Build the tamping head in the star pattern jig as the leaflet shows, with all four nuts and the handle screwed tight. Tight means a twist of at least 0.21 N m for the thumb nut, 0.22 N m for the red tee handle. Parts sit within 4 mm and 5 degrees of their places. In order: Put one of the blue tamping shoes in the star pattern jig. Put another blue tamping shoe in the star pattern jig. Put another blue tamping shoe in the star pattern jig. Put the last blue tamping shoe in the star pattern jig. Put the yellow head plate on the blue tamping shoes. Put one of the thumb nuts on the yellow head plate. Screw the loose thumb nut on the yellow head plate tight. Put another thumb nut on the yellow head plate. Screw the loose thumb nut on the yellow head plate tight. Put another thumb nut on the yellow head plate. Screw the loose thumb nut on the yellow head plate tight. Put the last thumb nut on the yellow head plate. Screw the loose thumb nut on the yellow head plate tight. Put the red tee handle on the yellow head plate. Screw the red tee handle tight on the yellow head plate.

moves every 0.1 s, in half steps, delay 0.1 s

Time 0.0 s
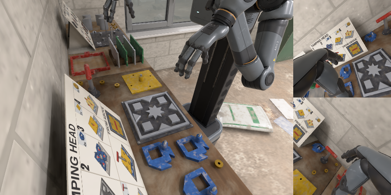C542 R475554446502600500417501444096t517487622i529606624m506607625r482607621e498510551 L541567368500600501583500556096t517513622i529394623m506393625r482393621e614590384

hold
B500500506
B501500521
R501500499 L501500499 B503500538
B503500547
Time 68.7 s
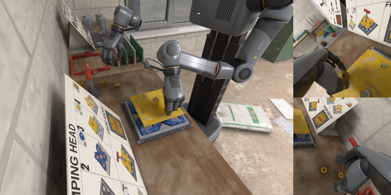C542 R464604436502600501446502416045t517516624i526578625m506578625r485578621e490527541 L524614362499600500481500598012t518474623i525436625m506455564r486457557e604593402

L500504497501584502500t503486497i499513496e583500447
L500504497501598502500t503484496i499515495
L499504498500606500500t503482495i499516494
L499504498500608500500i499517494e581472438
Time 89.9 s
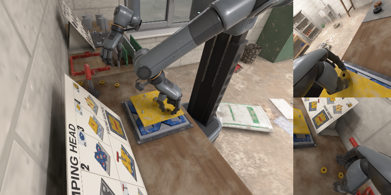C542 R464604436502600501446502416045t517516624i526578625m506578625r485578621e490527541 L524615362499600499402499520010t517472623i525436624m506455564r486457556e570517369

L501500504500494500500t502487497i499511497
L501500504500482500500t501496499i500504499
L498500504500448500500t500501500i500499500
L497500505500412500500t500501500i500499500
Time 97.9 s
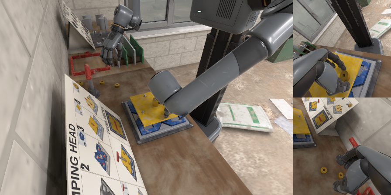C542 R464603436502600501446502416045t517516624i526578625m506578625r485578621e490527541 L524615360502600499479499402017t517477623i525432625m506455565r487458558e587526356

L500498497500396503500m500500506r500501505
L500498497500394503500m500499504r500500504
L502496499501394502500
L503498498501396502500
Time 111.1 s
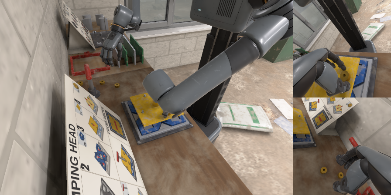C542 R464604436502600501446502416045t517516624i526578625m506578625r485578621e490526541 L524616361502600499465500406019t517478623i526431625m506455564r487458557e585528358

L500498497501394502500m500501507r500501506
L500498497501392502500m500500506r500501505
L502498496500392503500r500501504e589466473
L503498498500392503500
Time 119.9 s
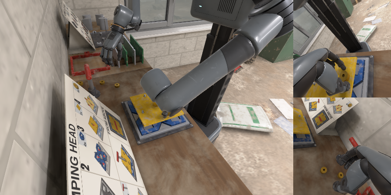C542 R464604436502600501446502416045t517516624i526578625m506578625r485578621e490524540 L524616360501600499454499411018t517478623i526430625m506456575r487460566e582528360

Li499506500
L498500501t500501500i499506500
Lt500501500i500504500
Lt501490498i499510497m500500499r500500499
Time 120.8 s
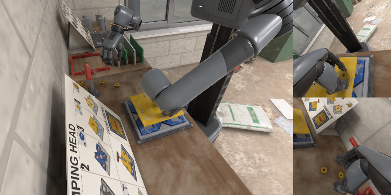C542 R464604436502600501446502416045t517516624i526578625m506578625r485578621e490524540 L524616360501600499454500411009t516473623i525438625m506456572r487459563e582528361

Lm500500497r500500497
hold
L498498501m500500497r500499497
hold
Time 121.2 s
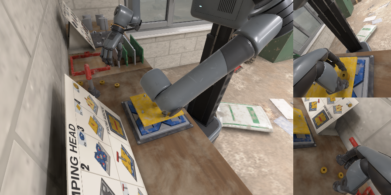C542 R464604436502600501446502416045t517516624i526578625m506578625r485578621e490524540 L524616360501600499455500411009t515473623i525438625m506456568r487459560e582528361

hold
L498498501500510500500m500500497r500499498
L498498501500522500500
L500498500500526500500
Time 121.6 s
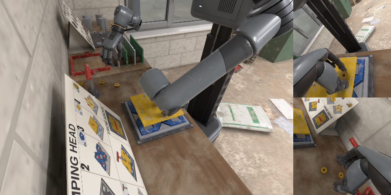C542 R464604436502600501446502416045t517516624i526578625m506578625r485578621e490524540 L524616360501600499452500412009t516473623i525438625m506456566r487458558e581528361

L498498501500524500500
L498498501500524500500
L500498500500524500500
L500498500499520498500
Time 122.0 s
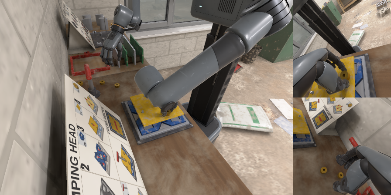C542 R464604436502600501446502416045t517516624i526578625m506578625r485578621e490524540 L524616361500600499435500424009t517473623i525438625m506456564r486458556e578529364

L500498500499512498500
L500498500498510501500
L500498500500510500500
L500498500500510500500
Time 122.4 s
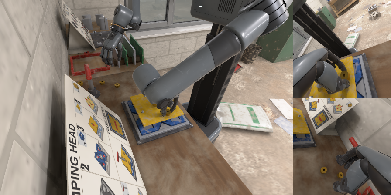C542 R464604436502600501446502416045t517516624i526578625m506578625r485578621e490524540 L523616361500600499429499430010t517473623i525438625m506456564r486458556e577528365

L500498500500510500500
L500498500500510500500
L500498500500508500500
L500500500500498500500
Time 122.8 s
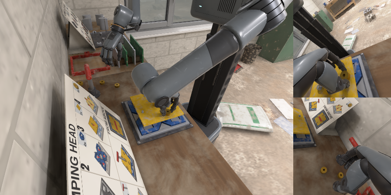C542 R464604436502600501446502416045t517516624i526578625m506578625r485578621e490524540 L523616361500600499425500434010t518473624i525438625m506456564r486458556e576528365

hold
hold
hold
hold
L500498500500508500500
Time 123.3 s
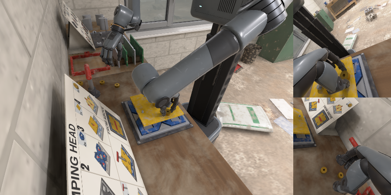C542 R464604436502600501446502416045t517516624i526578625m506578625r485578621e490524540 L523616361500600499426500433010t518473623i525438625m506456564r486458556e576528365

L499496498499514498500
L497496500499516498500
L498496501500516500500
L500496500500514500500
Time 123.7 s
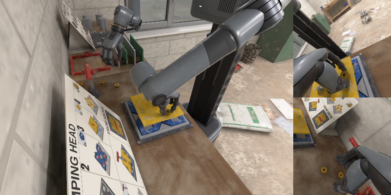C542 R464604436502600501446502416045t517516624i526578625m506578625r485578621e490524540 L523616361501600499420500440010t518473624i525437625m506456564r486458556e575528366

L499498498500510500500t500473490m500499500r500499500
L499498498500508500500
L500496500498506501500
L500500500500498500500
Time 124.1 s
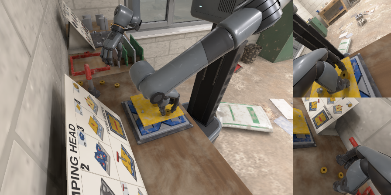C542 R464604436502600501446502416045t517516624i526578625m506578625r485578621e490524540 L523616361501600499417500445010t519473623i525437625m506456564r486457556e574528367

hold
hold
hold
hold
L500498500500510500500
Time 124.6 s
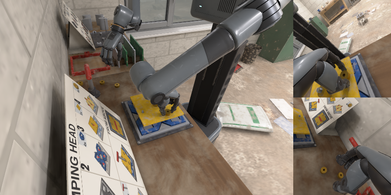C542 R464604436502600501446502416045t517516624i526578625m506578625r485578621e490524540 L523616361501600499418500443010t518472623i525437625m506455564r486457556e574528367

L500496500498516501500t500474491i498526489
L500496500498518501500
L500496500500516500500
L500496500500514500500
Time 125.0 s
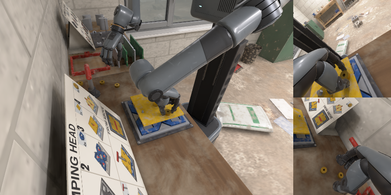C542 R464604436502600501446502416045t517516624i526578625m506578625r485578621e490524540 L523616361500600499413499451010t518472623i525437625m506455564r486457556e574527367

L500498500500510500500
L500500500500496500500
hold
Lt499474491i498527488
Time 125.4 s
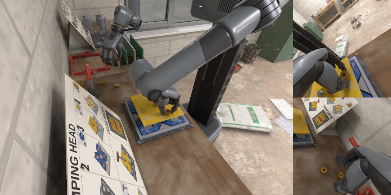C542 R464604436502600501446502416045t517516624i526578625m506578625r485578621e490524540 L523616361500600499412500452010t518472623i525437625m506455564r486457556e573527368

hold
hold
L500498500500498500500t499486496i499514495
L500498500498496501500t501500500i500501500
L500498500498494501500t500501500i500499500
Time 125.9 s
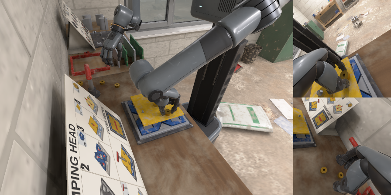C542 R464604436502600501446502416045t517516624i526578625m506578625r485578621e490524540 L523616361500600499413500451010t517473623i525436625m506455564r486457556e573527367

L500498500500488500500t500502500i500499500
L499500498500464500500t499502500i500499500
L499500498500442500500t500502500i500498500
L499500498500434500500t500504500i501494499m500501504r500502504
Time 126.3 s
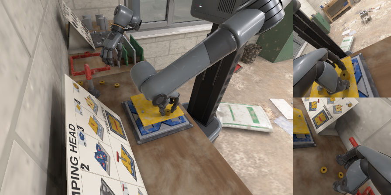C542 R464604436502600501446502416045t517516624i526578625m506578625r485578621e490524540 L523616360500600498425499434014t517475624i525434626m506455564r486457556e575528366

L502500499500436500500t500503500m500501507r500503506
L500498500501462502500i500497499m500502507r500502507
L500498500501488502500t499500500m500500506r500501506
Li500501500m500500505r500500504
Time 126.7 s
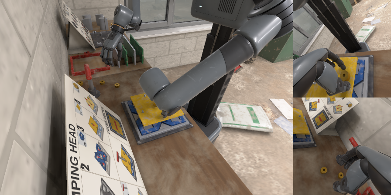C542 R464604436502600501446502416045t517516624i526578625m506578625r485578621e490524540 L524615360501600499454499411019t517478624i526429625m506457571r487459563e582529361

Lm500499503r500500503
Lt500497500i500501500m500499502
L500500500t500495500i500504500
Lt500495500
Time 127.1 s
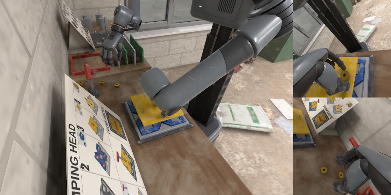C542 R464604436502600501446502416045t517516624i526578625m506578625r485578621e490524540 L523615360501600499454499411017t517477624i526430625m506456575r487460566e582529361

Lt500496500i500504500
Lt500501500i500504500
Lt500499500i500501500
Lt501489497i499509497m500500498r500500499
Lt502478494i499518494m500500497r500500497
Lt503472490i498524490
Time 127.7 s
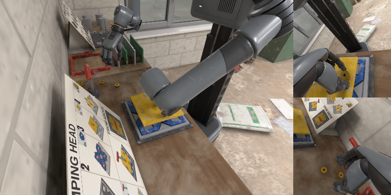C542 R464604436502600501446502416045t517516624i526578625m506578625r485578621e490524540 L523615360501600499454499411012t517474624i525435624m506456574r487459566e582529361

Lm500500497r500500497
Lt504473491m500500497r500500497
Lt505474491i498524490m500500497
L500500503m500500497r500500497
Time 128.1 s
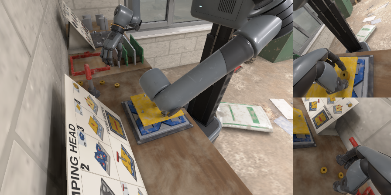C542 R464604436502600501446502416045t517516624i526578625m506578625r485578621e490524540 L523616360501600499454499411010t515472623i525435624m506456571r487459563e582529361

Lm500500497r500500497
hold
Lm500500497r500499497
hold
hold
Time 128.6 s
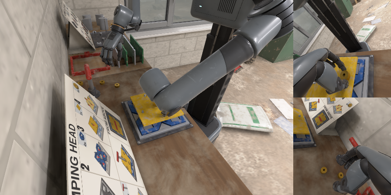C542 R464604436502600501446502416045t517516624i526578625m506578625r485578621e490524540 L523616360501600499454499411010t515472623i525435624m506456566r487459558e582529361

Lt506474491m500499498r500499499
hold
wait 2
L501500502500510500500
L501500502500520500500
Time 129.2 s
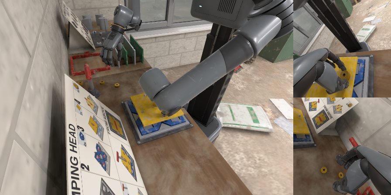C542 R464604436502600501446502416045t517516624i526578625m506578625r485578621e490524540 L523616360501600499453499412011t516472623i525435624m506455563r486458556e582529361

L500500503500524500500
L500500503500526500500
L501500502500524500500
L500498500500524500500
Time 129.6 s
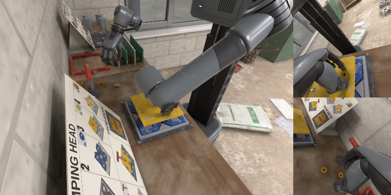C542 R464604436502600501446502416045t517516624i526578625m506578625r485578621e490524540 L523616360500600499438499422010t517472623i525436624m506455563r486458556e579529363

L502500499499524498500
L503500500499526498500
L501500502500526500500
L503500500500524500500
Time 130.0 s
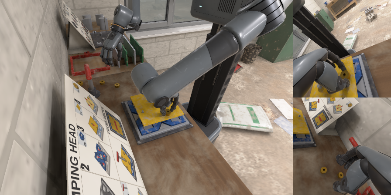C542 R464604436502600501445502416045t517516624i526578625m506578625r485578621e490524540 L523616361501600499426500433010t518472623i525436624m506455563r486458556e576529366

L503500500500524500500
L503500500500524500500t500474491i498523491r500499500
L502500499500520500500
L500500500500514500500
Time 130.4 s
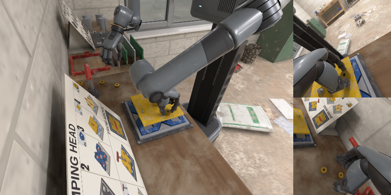C542 R464604436502600501446502416045t517516624i526578625m506578625r485578621e490524540 L523616361500600499414500449010t520472623i525436624m506455563r486457556e574528367

L501500502500510500500
L501500502500508500500
L501500502500508500500
L500500500500500500500t498474490
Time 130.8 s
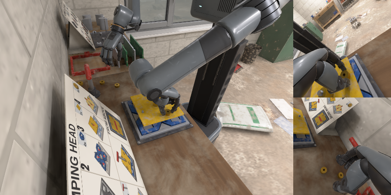C542 R464604436502600501446502416045t517516624i526578625m506578625r485578621e490524540 L523616361500600499411500454010t520471623i525436624m506455563r486457556e573527367

hold
hold
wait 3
Rt500497500i501504501m500497498r500499500
Rt500489501i501512502m500483489r501490498 Lt498475491
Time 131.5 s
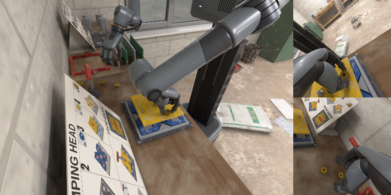C542 R464604436502600501446502416045t517516624i526578625m506578625r485578621e490524540 L523616361500600499412500453010t519471623i525435624m506455563r486457556e573528368

Rt500480500i502518501m500469471r502468479
Rt500479499i502522498m500471462r502464459
Rt500481497i502516497m500483463r501474454
Rm500496479r500492467
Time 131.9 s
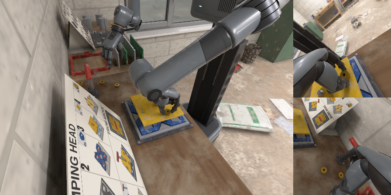C542 R464604436502600501446502416060t517496624i528600625m506546591r487543591e490524540 L523616361500600499412500453010t518471623i525435624m506455563r486457556e573528368

Rm500499490r500498487
Rm500500496r500500494
Rm500500498
hold
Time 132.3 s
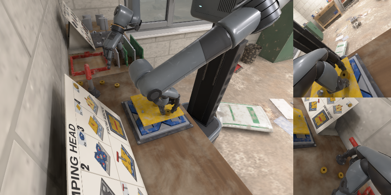C542 R464604436502600501446502416070t517487622i529605624m506544576r487539569e490524540 L523616361500600499412500453009t518471623i525435624m506455563r486457556e573528368

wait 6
Lt498475491
hold
hold
hold
hold
Rt500507502i500496501 Lt499479493i498520492
Rt500514502i499488501 Lt500491498i500509498
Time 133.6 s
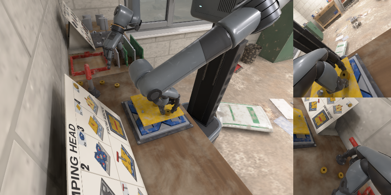C542 R464604436502600501446502416071t517487622i529605624m506544575r487540567e490524540 L523616361500600499412500453009t516471623i525435624m506455563r486457556e573528368

Rt500518501i498484501 Lt500501500i500499500
Rt500514500i499486500 Lt500501500
Rt500511500i499488500 Lt499501500i500498500
Rt500508500i499487500 Lt499501500i500498500
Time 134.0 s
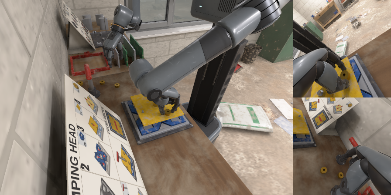C542 R464604436502600501446502416046t517504623i527589625m506544575r487540567e490524540 L523616361500600499412500453012t517473624i525434625m506455563r486457556e573527368

Rt500509500i499489500 Lt500504500i501496500m500500501
Rt500506500i500495500 Lt501509500i501492500m500501505r500502504
Rt500503500i500497500 Lt501508500i501494500m500500506r500501505
Rt500501500 Lt500504500i500497500m500500506r500501505
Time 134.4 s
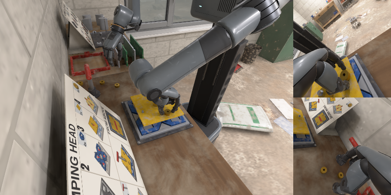C542 R464604436502600501446502416030t517514623i526577625m506544575r487540567e490524540 L523616361500600499411500454018t516477624i526429625m506455565r486457557e573527368

Rt500502500 Lt500501500m500500506r500501506
Ri500497500
Rt499500500i500500501 L500498500m500501504r500501504
R500510487500496500500t500501500i500501500 L502480499500498500500
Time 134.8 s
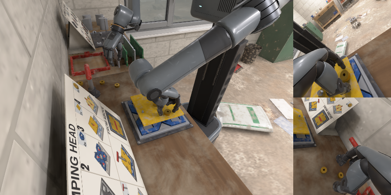C542 R464604436502600501446502416027t517516623i526575625m506544575r487540567e490524540 L523616361500600499411500454024t517481624i526426625m506456573r487459565e573527368

R500524472500494500500 L502456496500494500500
R502548460500492500500t500501500 L502456473500470500500
R502570455500490500500 L505470448500442500500
R503572462500490500500 L506482434502426499500
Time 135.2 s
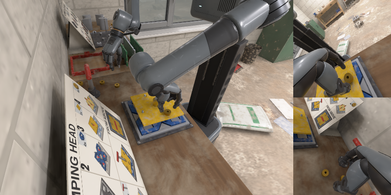C542 R464609431502600501449502414026t517517623i526576625m506544575r487540567e488531536 L523608358500600499417499445024t517481624i526426625m506456575r487459566e576523365

R503556478 L505486429502422499500
R501532492498498501500 L507488431500422500500
R502512499 L508486433498420501500
L507486431498422501500
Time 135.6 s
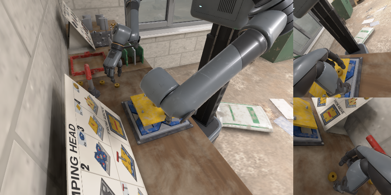C542 R464622425502600501453502412026t517517623i526576625m506544575r487540567e488540529 L525605343501600500461500408024t517481624i526426625m506456575r487459566e583528360

L505488429500422500500
L505490429500422500500
L505488429498422501500
L504486431498424501500
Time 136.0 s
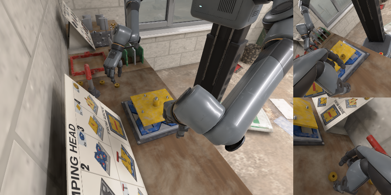C542 R464622425502600501453501412026t517517623i526576625m506544575r487540567e488541529 L528602328502600500521500402024t517481624i526426625m506456575r487459566e591531356

L504486431500422503500
L505488432500422503500
L505488432500422500500e555476479
L502488435498428501500e546474484
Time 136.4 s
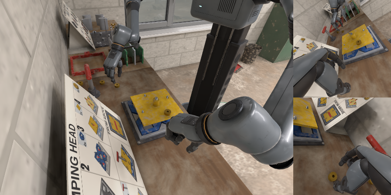C542 R464622425502600501453501412026t517517623i526576625m506544575r487540567e488541529 L529599313501600501573500431024t517481624i526426625m506456575r487459566e603528350

L501492440498434501500
L502510460498454501500
L502528480498476501500
L499526496497492500500
